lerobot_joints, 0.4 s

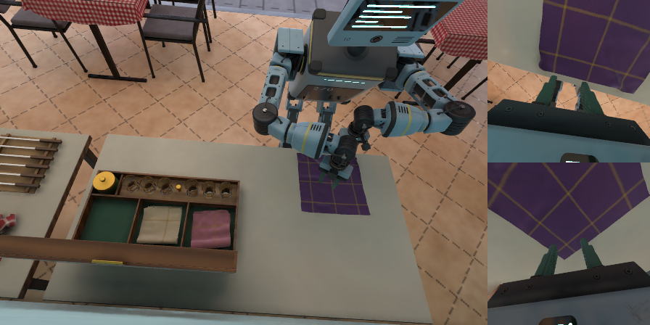R joints 113 19 -80 89 75 -94 -83, 562 -52 101, 16 1 -99, 47 88 9, 44. L joints 130 21 -99 119 96 -85 100, 380 54 95, 1 8 -100, 4 -100 -8, 46. Torso joints 368. Base. Camera 1032 -425 1022, -50 3 -86, -5 100 6
{"right_j1.pos": 113.2, "right_j2.pos": 18.5, "right_j3.pos": -79.5, "right_j4.pos": 89.2, "right_j5.pos": 75.0, "right_j6.pos": -94.1, "right_j7.pos": -82.8, "right_grip.pos": 40, "left_j1.pos": 129.9, "left_j2.pos": 20.6, "left_j3.pos": -99.2, "left_j4.pos": 119.4, "left_j5.pos": 95.6, "left_j6.pos": -85.4, "left_j7.pos": 99.8, "left_grip.pos": 41, "t1.pos": 367.7, "forward.pos": 0.0, "left.pos": 0.0, "turn_left.pos": 0.0}

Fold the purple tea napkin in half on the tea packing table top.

{"right_j1.pos": 114.2, "right_j2.pos": 11.0, "right_j3.pos": -80.6, "right_j4.pos": 75.0, "right_j5.pos": 75.7, "right_j6.pos": -92.1, "right_j7.pos": -102.8, "right_grip.pos": 40, "left_j1.pos": 128.7, "left_j2.pos": 17.2, "left_j3.pos": -98.4, "left_j4.pos": 117.4, "left_j5.pos": 93.7, "left_j6.pos": -83.9, "left_j7.pos": 100.4, "left_grip.pos": 41, "t1.pos": 367.7, "forward.pos": 0.1, "left.pos": -0.2, "turn_left.pos": 0.0}
